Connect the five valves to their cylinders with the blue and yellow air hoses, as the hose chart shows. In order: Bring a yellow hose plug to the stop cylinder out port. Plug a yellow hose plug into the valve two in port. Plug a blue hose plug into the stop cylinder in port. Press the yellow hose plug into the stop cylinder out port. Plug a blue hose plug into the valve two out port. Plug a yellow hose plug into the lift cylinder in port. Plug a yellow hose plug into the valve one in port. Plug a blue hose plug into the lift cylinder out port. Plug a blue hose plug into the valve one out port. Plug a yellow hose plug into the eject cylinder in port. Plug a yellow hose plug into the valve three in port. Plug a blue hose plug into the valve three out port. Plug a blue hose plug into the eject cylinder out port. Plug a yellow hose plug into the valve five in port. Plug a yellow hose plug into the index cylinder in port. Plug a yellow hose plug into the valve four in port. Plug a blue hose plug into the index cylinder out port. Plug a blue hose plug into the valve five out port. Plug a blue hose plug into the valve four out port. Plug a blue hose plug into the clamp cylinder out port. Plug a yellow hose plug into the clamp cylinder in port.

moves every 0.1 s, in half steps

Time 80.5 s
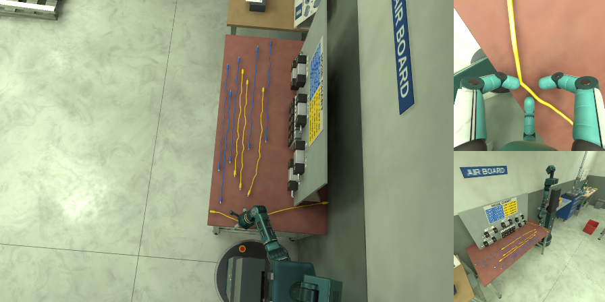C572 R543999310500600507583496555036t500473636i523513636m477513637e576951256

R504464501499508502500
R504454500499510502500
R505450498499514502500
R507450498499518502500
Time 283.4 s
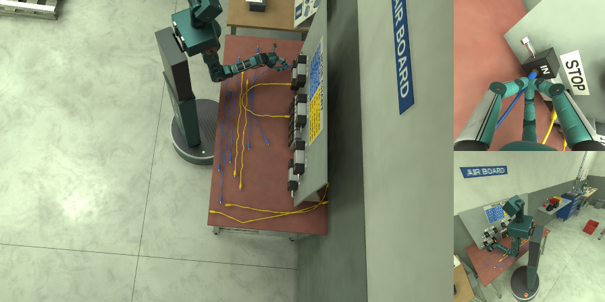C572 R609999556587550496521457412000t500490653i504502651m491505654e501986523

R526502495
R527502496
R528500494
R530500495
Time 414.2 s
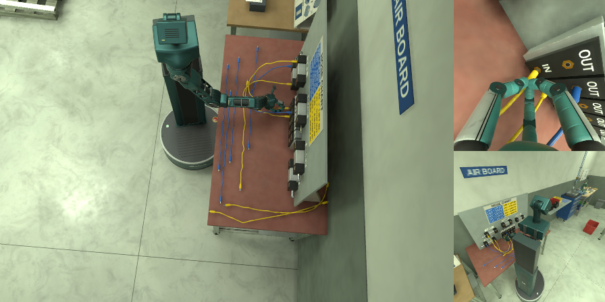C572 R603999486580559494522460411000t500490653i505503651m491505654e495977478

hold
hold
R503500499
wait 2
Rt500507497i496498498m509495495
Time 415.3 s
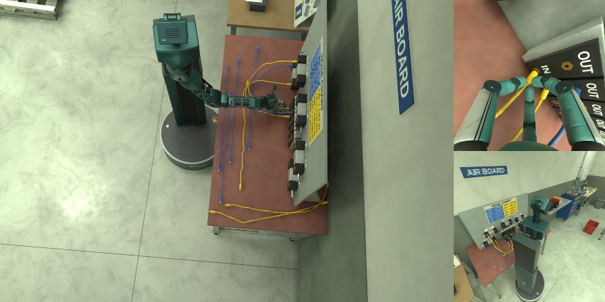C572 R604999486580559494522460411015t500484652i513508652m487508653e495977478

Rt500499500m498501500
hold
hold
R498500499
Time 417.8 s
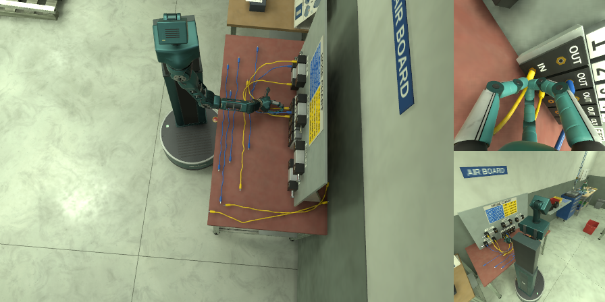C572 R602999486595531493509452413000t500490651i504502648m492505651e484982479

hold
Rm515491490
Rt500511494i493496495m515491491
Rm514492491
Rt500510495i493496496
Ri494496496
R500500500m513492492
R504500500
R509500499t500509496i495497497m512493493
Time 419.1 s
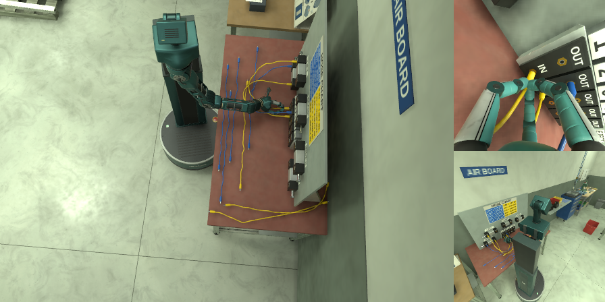C572 R603999486595531493509453412000t500490651i503502648m492505651e486981478

Rt500507497m510494495
Ri498499499
hold
Rm509495495
Rt500506497
Ri499499499
Rm508495496
hold
R514496497t500507497i497498499m510494495
R519498497t500508496i496498498m511494494
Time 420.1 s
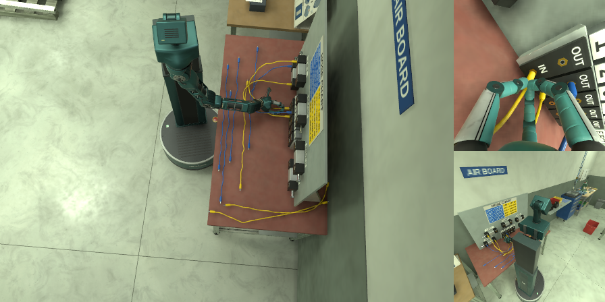C572 R604999486595531493509453412000t500490651i503502648m492505651e487981478

R520498497
Rt500507497i497498499m510494495
hold
Rt500508496i497498498m511494494
Rt500506497i499499499m509495495
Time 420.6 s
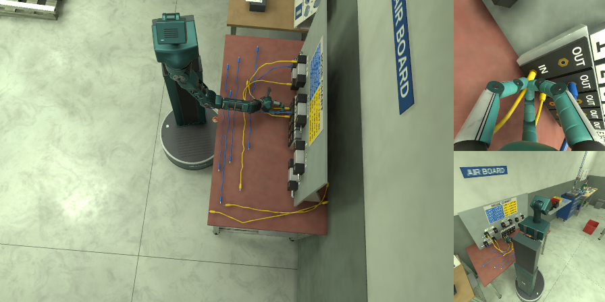C572 R604999486595532493509453412000t500490651i503502648m492505651e487981478

Rt500507497i498499499m510494495
Rt500505498i499500500m507496496
Rt500504499i501501502m506497498
Ri501501501m506496497
R521496495t500505498i500500501m507496496
R526494495t500506497i499499499m509495495
R527494496
Rt500504499i502501502m506496498
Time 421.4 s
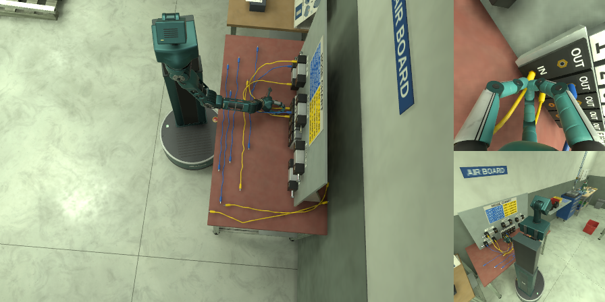C572 R605999486595531493509453412000t500490651i503502647m491505651e489980478

hold
hold
Ri501501501
hold
Rm506496497
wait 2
R513496494t500503499i502501502m505497498
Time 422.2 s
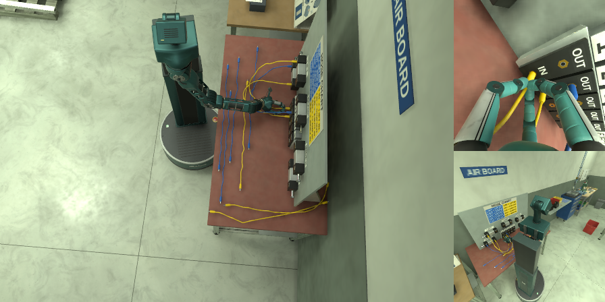C572 R605999486595532493510453412000t500490651i503502648m491505652e489980478

R506494496t500499500i506503503m501499499
R497494497t500496500i509505504m496502500
R489492500500500500500t500495501i510506504m495503501
R481480505500498504500t500495501m495503501
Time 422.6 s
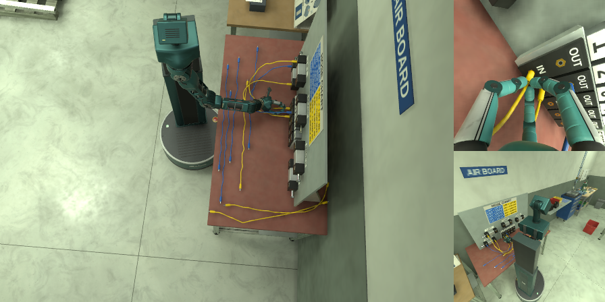C572 R604999486595531493509453412010t500486652i510506651m489507652e486981478

R476462512500498511500m497502501
R470446512502500518500t500499500
R464436510503504520500
R455430504501512524500
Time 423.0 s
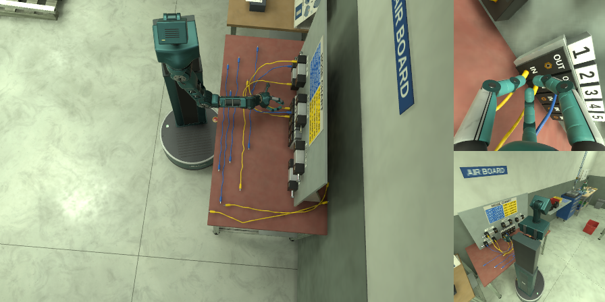C572 R598999488592540494514454412016t500483653i514508653m486508653e481983479

R446426496502520527500
R442438490504524523500
R440456487503526519500
R450478485504528512500
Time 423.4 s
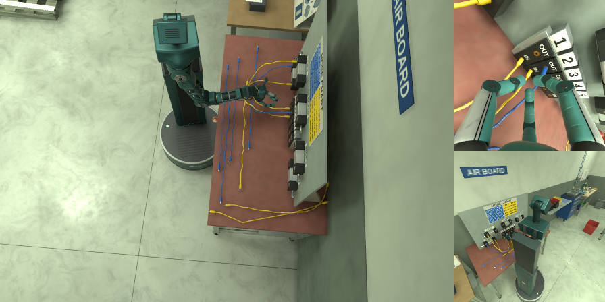C572 R585999486581556481508459409016t500483652i514508653m486508653e478984481

R460492482503528508500
R464502477502530505500
R467502474500532504500
R469502469499534502500
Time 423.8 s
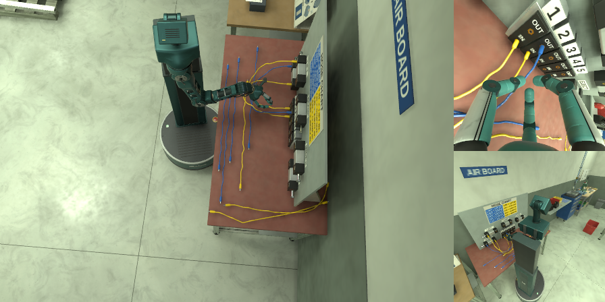C572 R577999481572560465490460409016t500483652i514508653m486508653e473985481

R471502465500536500500
R470504460500538500500
R471504459500538500500
R474504457500538500500
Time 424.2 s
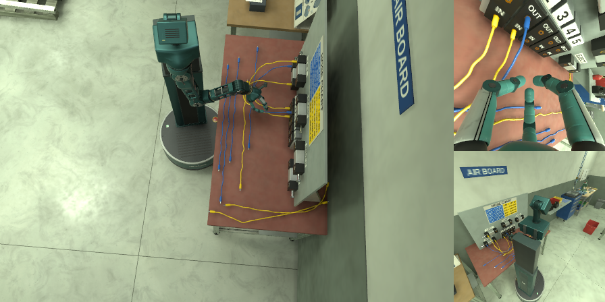C572 R570999472560560448466460415016t500483652i514508653m486508653e470986482

R476506458500538500500
R475506460500536500500
R476506463500534500500
R476506463501532503500
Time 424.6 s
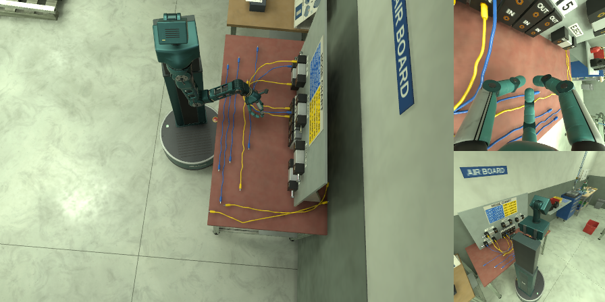C572 R565999463544561434445461427016t500483652i514508653m486508653e469986482

R478506463501532503500
R478512463501530503500
R480518464500530500500
R480524464500528500500
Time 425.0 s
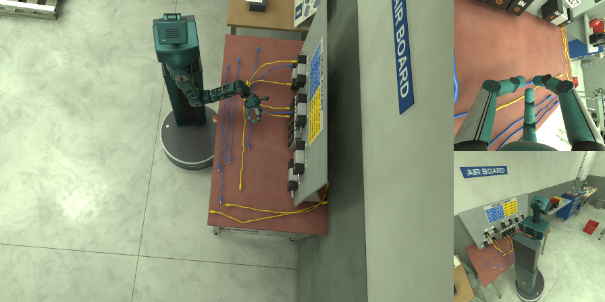C572 R560999455528562427430461440016t500483652i514508653m486508653e470986482

R482530465500528500500
R482534465500530500500
R481538467498530499500
R481542467498528499500
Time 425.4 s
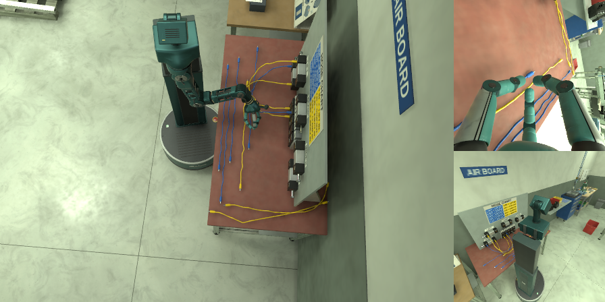C572 R556999448513562423420461455016t500483652i514508653m486508653e471986481

R481544467500528500500
R485542468500526500500
R488538471498522499500
R491528479498514499500
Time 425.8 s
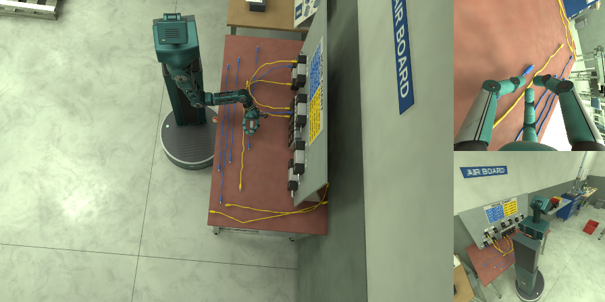C572 R552999441498561421413460471016t500483652i514508653m486508653e473985481

R494516487500508500500
R498506495
hold
R500500500500500500500
hold
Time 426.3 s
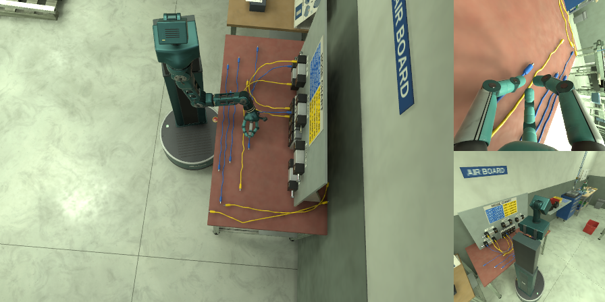C572 R551999439494561421411460477016t500483652i514508653m486508653e473985480

Rt500501500m501500500
R499502497
R498504493
R500508485
R500512478501502498500
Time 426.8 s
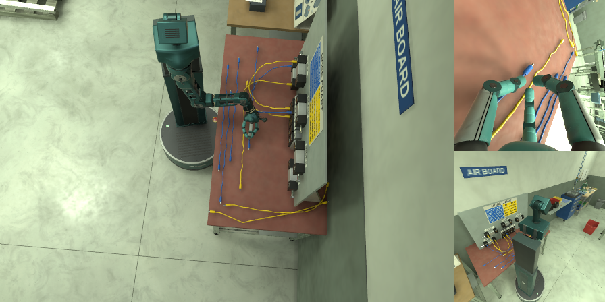C572 R551999437493561421411460477015t500484652i514508653m486508653e473985480

R501516477
R499518476
R499518480
R500518485
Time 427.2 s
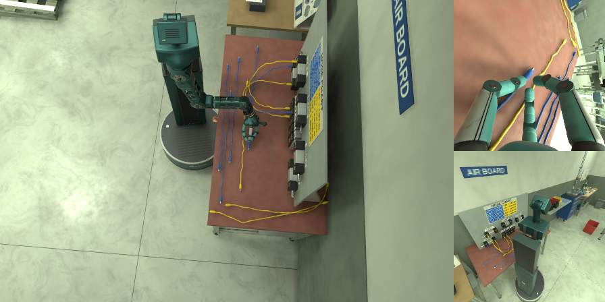C572 R551999432493561421411461477015t500484652i514508653m486508653e473985479

R500516489
R500512494
R499508497502500501500
R498504499
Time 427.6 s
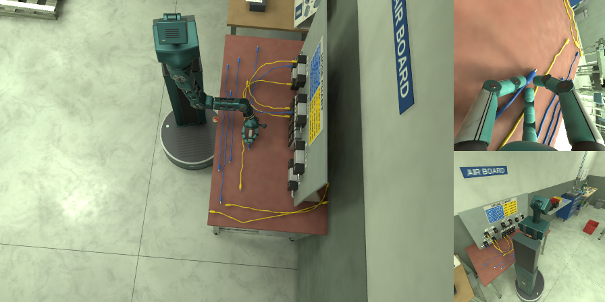C572 R550999431493562422411461477015t500484652i514508653m486508653e473985479

hold
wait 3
R500502500
hold
R500502500
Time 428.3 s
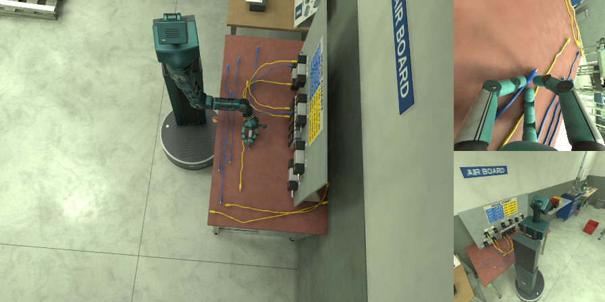C572 R550999431493562422411461477015t500484652i514508653m486508653e473985479

R500502500
hold
hold
hold
R500502500t500505500i495497500m505497500
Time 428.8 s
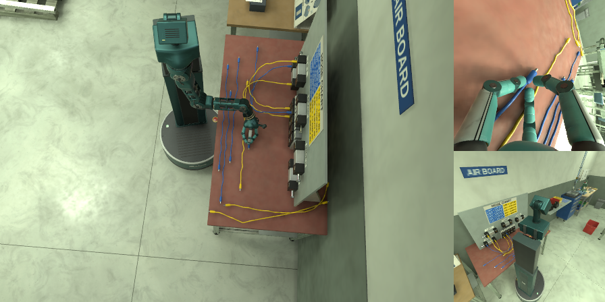C572 R550999431493562422411461477015t500484652i514508653m487508653e473985479

hold
R500502500t500505500m505497500
Rt500505500i495497500m505497500
Rt500505500i495497500m506497499
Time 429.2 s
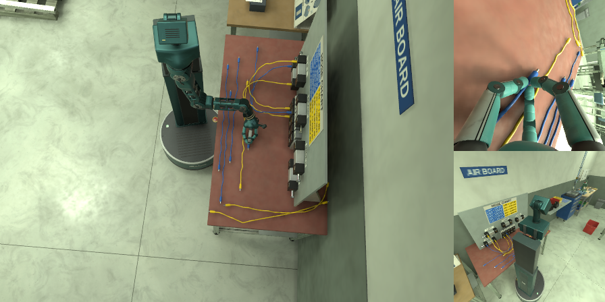C572 R550999431493562422411461477005t500489653i509505653m490506654e473985479

Rt500506500i495497500m507496499
R500502500t500502498i495497499m504498498
Rt500506498i496498498m507496497
R500504500t500511495i490494494m512493493
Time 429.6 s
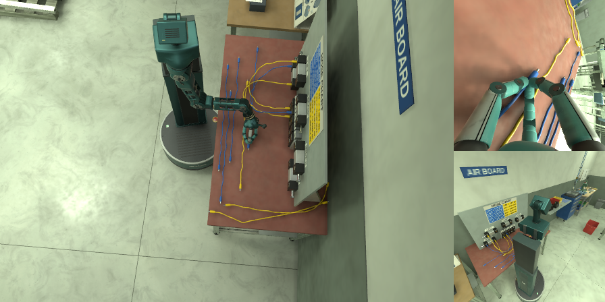C572 R550999431493562422411461477002t500489654i506504654m491505655e473985479

hold
hold
hold
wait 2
R500500500
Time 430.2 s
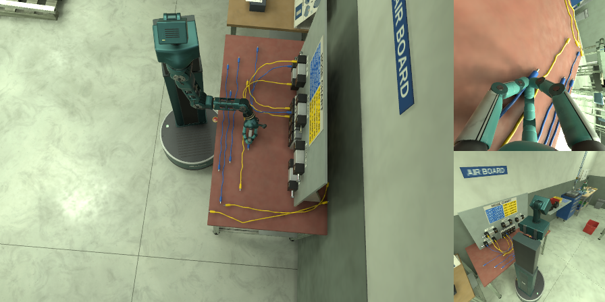C572 R550999431493562422411461477001t500490654i506504654m492505654e473985479

R500496500
R500492500
R500488500
hold
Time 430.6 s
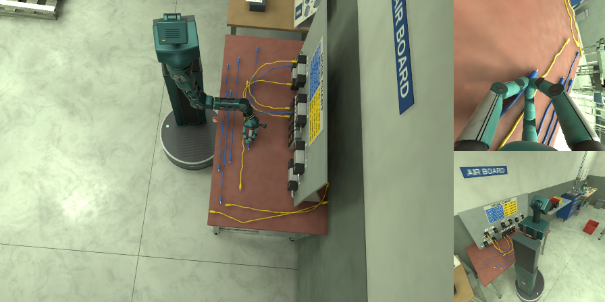C572 R550999431493562422411461477000t500490654i505503653m491505654e473985479

R498496499
hold
hold
R501496492
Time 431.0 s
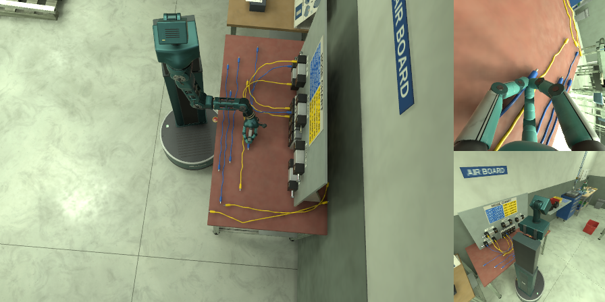C572 R550999431493562422411461477000t500490654i505503653m491505654e473985479

R498492482
R496488466498498499500
R495484453
R493482441500498500500
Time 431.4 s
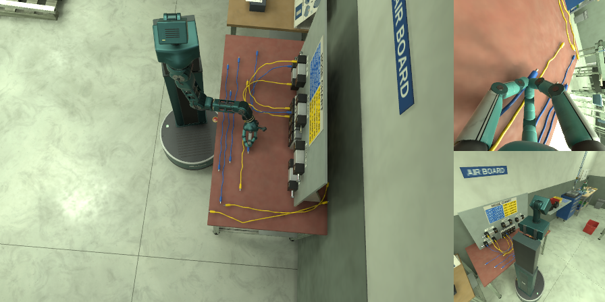C572 R550999423494562421411461476000t500490654i505503653m491505654e473985477

R491482434500498500500
R490488432
R493494431
R493498431
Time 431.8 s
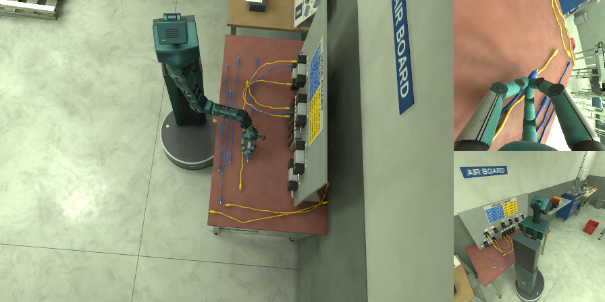C572 R548999408494562421411461476000t500490654i505503653m491505654e474985474

R491500430
R489500429
R488500431
R488500431
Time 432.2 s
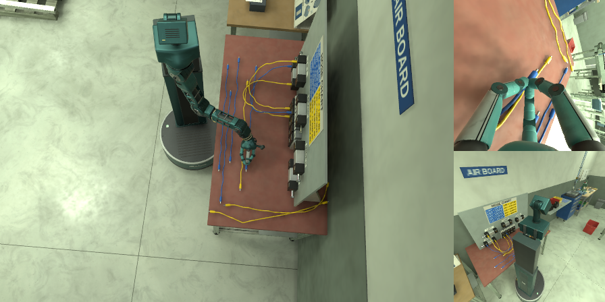C572 R546999393494562421411461476000t500490654i505503653m491505654e476984469

R491500430
R489500429
R489500429
R489500429
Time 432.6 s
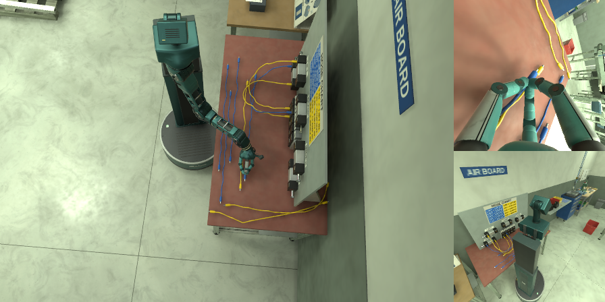C572 R544999378494562421411461476000t500490654i505503653m491505655e479981462

R489500429
R488500431
R488500433
R490498438
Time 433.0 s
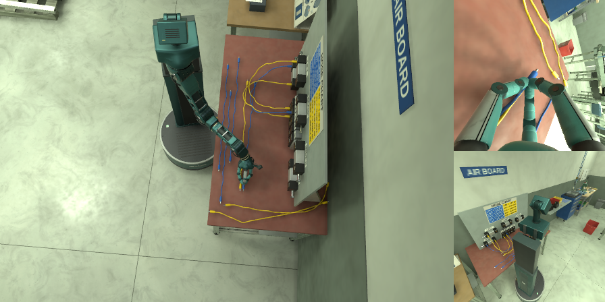C572 R542999364494561421411461476000t500490654i505503653m491505655e483978453

R491498447
R494500461
R496500477
R497498490
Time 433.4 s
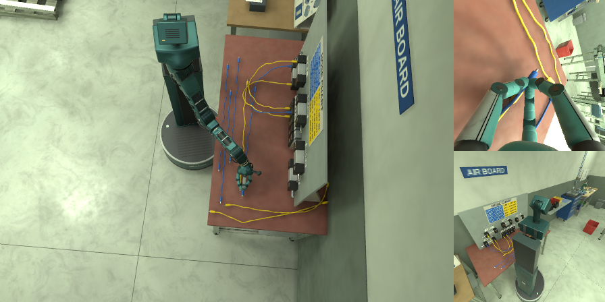C572 R540999356494562421411461476000t500490654i505503653m491505655e485975447

hold
R500500500
hold
R500500500
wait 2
B501500500
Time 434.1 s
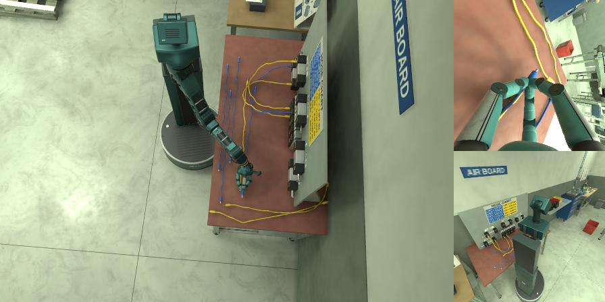C572 R540999356494562421411461476000t500490654i505503653m491505655e485975447

B502500500
B504500501
B506500501
B507500501
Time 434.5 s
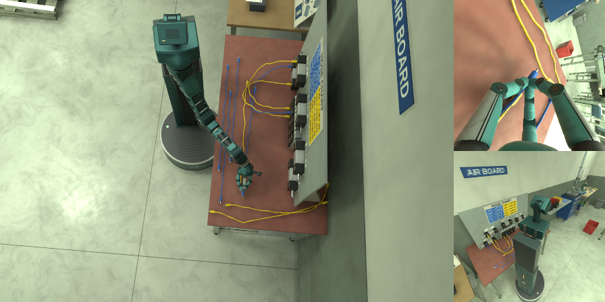C572 R541999355495561421411461475000t500490654i505503653m491505655e485975446

B508500501
B509500501
B510500501
B510500501
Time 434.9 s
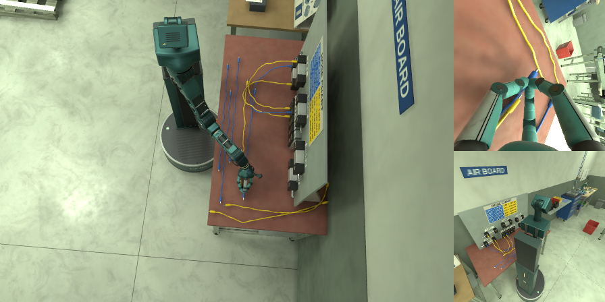C572 R542999352495561421411461475000t500490654i505503653m491505655e486975442

B511500502
B511500502
B510500502
B509500501
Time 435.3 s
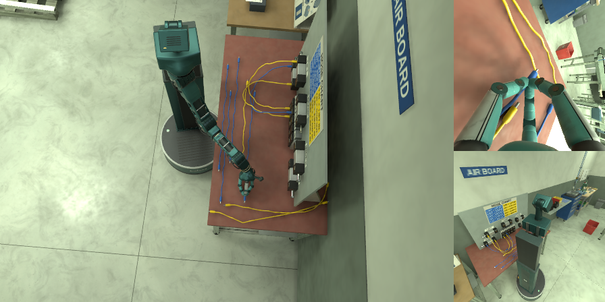C572 R544999348495562421412461475000t500490654i505503653m491505655e487975438

B508500501
B507500501
B506500501
B505500501
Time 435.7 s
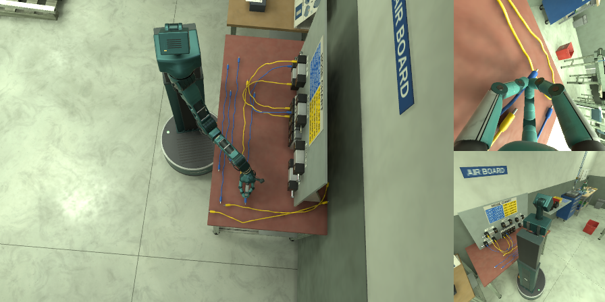C572 R545999345496562421412461474000t500490654i505503653m491505655e487975435

hold
hold
B501500501
B503500501
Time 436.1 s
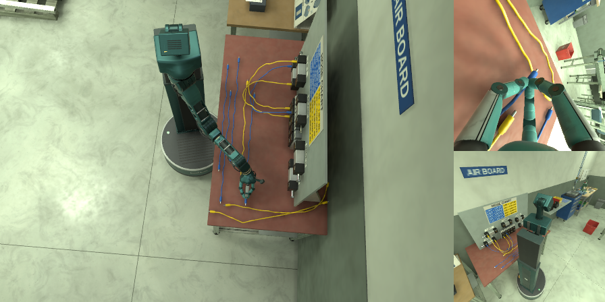C572 R545999344496561421412461474000t500490654i505503653m491505655e488975434

B504500501
B505500501
B507500501
B509500501
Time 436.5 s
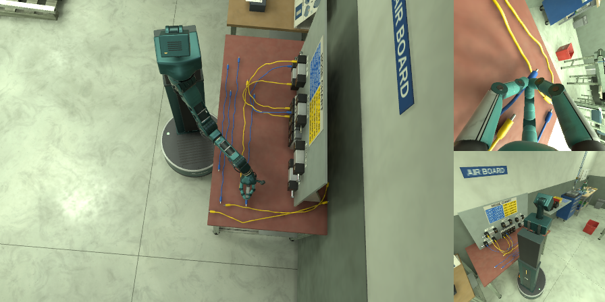C572 R546999343496562421412461474000t500490654i505503653m491505655e488975432

B510500501
B510500502
B510500502
B510500502
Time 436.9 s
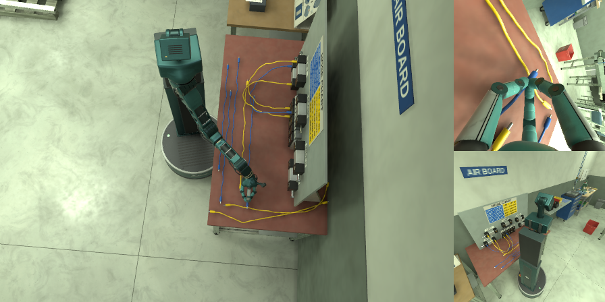C572 R547999339496562421412461473000t500490654i505503653m491505655e489975428

B510500501
B510500501
B509500501
B509500502
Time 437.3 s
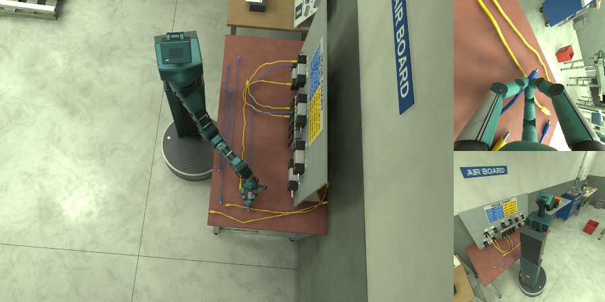C572 R549999335497562421412461473000t500490654i505503653m491505655e490975424

B507500502
B506500501
B504500501
hold
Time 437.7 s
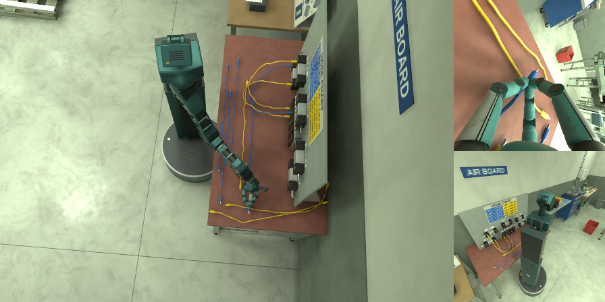C572 R550999333497562421412461473000t500490654i505503653m491505655e491975422

B501500500
B501500500
B503500500
B504500501
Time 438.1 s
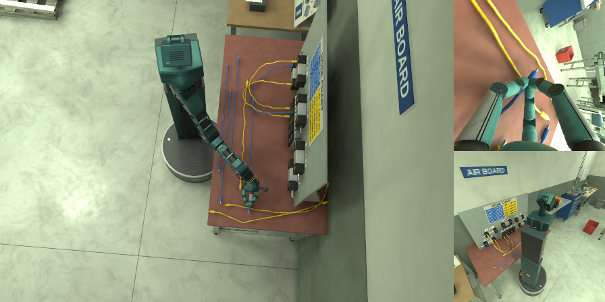C572 R550999333497561421412461473000t500490654i505503653m491505655e491975421

B506500501
B507500501
B509500501
B510500502
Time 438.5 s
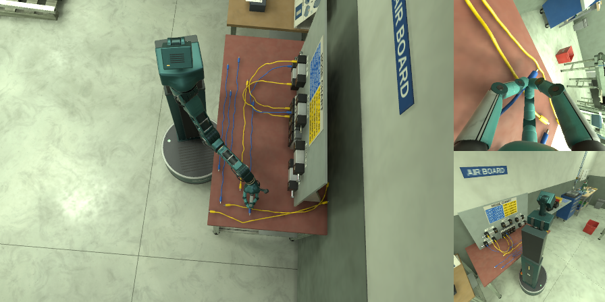C572 R551999330497561421412461473000t500490654i505503653m491505655e492975419

B510500502
B510500502
B510500502
B511500502
